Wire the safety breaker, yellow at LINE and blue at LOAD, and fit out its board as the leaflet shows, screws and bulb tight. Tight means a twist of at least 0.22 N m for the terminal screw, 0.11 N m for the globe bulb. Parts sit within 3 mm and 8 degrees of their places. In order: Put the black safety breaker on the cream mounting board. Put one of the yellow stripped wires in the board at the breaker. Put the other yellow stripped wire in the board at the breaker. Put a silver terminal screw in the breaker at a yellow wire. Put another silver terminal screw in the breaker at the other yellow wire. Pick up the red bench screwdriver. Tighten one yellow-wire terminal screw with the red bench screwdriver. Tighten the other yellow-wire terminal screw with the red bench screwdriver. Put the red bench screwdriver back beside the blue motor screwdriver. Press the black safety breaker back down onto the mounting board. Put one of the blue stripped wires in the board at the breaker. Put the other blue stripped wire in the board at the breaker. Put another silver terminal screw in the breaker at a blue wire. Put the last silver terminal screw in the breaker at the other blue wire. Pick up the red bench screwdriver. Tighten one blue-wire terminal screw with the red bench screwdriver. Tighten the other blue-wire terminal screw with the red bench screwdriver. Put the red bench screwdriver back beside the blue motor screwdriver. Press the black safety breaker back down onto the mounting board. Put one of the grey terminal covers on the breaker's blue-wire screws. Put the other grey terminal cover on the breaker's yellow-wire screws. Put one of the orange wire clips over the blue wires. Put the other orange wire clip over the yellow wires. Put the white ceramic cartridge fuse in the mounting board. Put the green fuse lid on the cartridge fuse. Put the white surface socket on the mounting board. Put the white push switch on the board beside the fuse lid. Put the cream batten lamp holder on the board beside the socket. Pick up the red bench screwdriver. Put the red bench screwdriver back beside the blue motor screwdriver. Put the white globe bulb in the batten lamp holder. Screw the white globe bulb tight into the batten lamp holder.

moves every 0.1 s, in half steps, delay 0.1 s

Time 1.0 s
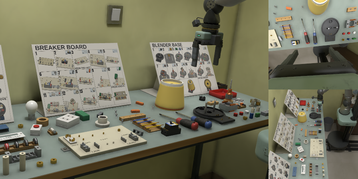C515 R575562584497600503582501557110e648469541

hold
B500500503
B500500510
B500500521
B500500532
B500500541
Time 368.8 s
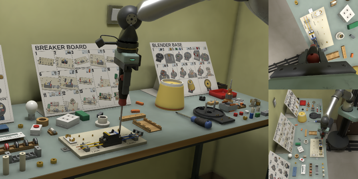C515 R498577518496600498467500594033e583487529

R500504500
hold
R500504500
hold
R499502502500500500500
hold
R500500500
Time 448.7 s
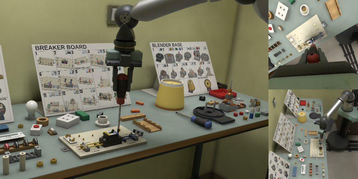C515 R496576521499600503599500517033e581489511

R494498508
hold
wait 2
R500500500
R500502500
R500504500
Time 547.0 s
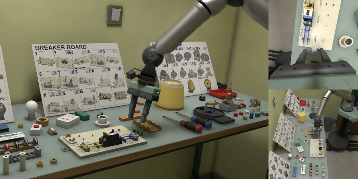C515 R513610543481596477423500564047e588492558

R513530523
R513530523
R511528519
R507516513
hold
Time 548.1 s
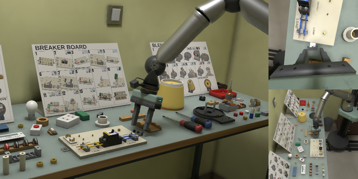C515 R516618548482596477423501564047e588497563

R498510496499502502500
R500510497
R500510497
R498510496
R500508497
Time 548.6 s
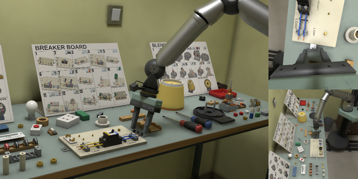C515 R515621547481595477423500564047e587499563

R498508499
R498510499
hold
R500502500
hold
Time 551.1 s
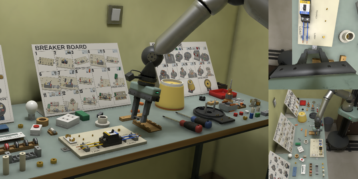C515 R513609542487598485429501570038e587491552

R463494436511516486500
R464492439513516487500
R466494439511514489500
R473504454508508493500
R476512472
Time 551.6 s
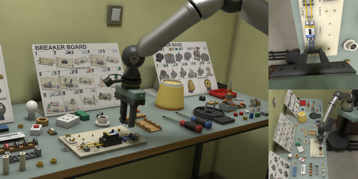C515 R503608524497600497440501580038e577496532

R477516480
R480518480
R485514486
R491512495
R496508499
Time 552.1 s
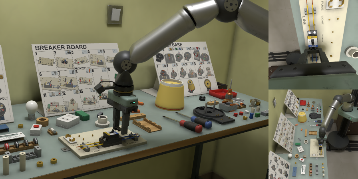C515 R498612520498600498440501580038e573504527

R497508498
R498504499
hold
hold
hold
R500504500
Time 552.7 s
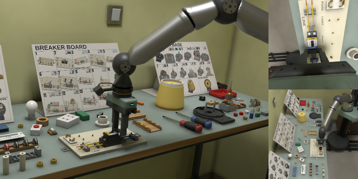C515 R497613519498600497440501580038e573505527

R498506499
R497508500
R500506500
R502506501
hold
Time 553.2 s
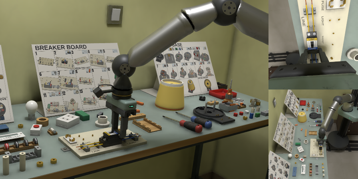C515 R497615519498600497440501580038e572506527

R500504500
R500504500
R501506498
hold
R501506498
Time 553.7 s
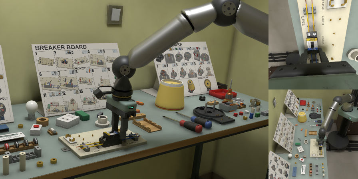C515 R497616519498600497440501580038e572507527

hold
R500504500
R500504500
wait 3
R500502500500502500514
R500502500500502500510
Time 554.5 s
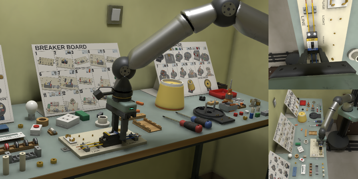C515 R497616519498600498440501580043e572507526

R500500500
R500490500
R500480503
R502476504
R502474504
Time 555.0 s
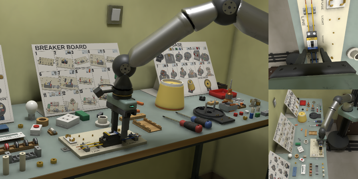C515 R498614520498600498441501580048e572506527

R501464506
R501456511
R501468508
hold
hold
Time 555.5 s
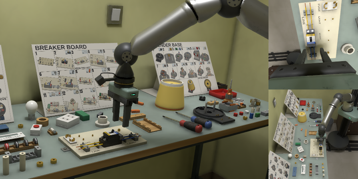C515 R498605521498600498441501581048e575500528

R500500500
R498500506499502502505
R490500535498512503500
R483500565497526508500
R479500580495532509497
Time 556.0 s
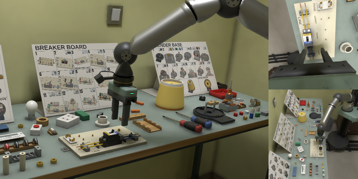C515 R496605527496600497446500584053e575501529

R478498581495532509500
R480500585498532509500
R483502585498532509500
R481502581497532510500
R480504578497532510500
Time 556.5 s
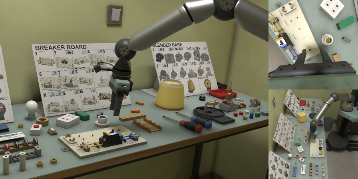C515 R491605549486599497475500597050e576503540

R479510573498530509500
R477516563500528510500
R473516558501526511500
R474516556501526511500
R474514556500528510500
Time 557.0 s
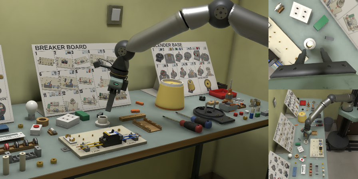C515 R484609568476597501502499600050e575510547

R475514559500528510500
R476514560503528510500
R476516554503526510500
R482520537501514506500
R488524519500504503500
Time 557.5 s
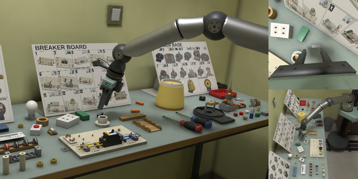C515 R478612582469595508526500597050e573521551

R490526510
R491524508
R495516506
hold
hold
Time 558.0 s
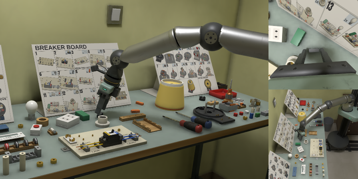C515 R475618586468594509527500596050e572531552

hold
R499504502
R497508500
R498512503
R498510503500502500500
R499510502
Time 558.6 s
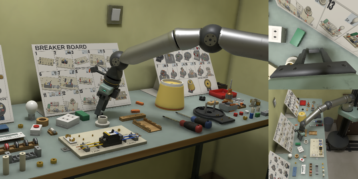C515 R475620586468594509527500596050e572533552

R500512500
R502512501
R502508501
R500502500
hold
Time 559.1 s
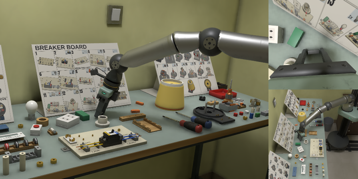C515 R475623586469594509528500596050e571535553

hold
R500500500500500500494
hold
R500500500500500500494
hold
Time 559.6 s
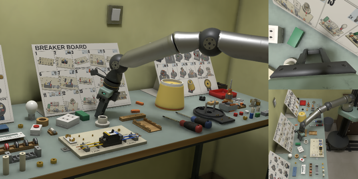C515 R475623586468594509528500596039e571536553

R500500500500500500494
hold
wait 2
R500494500500500500490
R503488500500500500490
R503486500500500500490
